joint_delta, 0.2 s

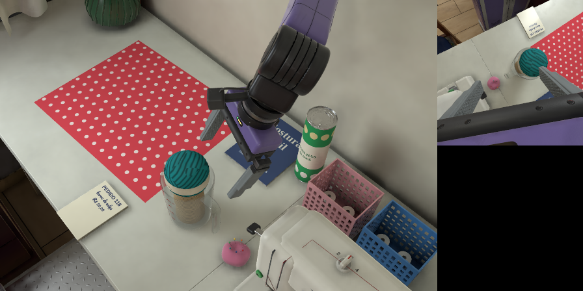R joints 29 77 96 119 -97 -88 -134, 280 -350 312, -24 27 -93, 28 94 20, 110. Torso joints 609. Camera -41 -705 954, 42 47 -78, 75 -66 0

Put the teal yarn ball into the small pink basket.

R479458524481479506582500
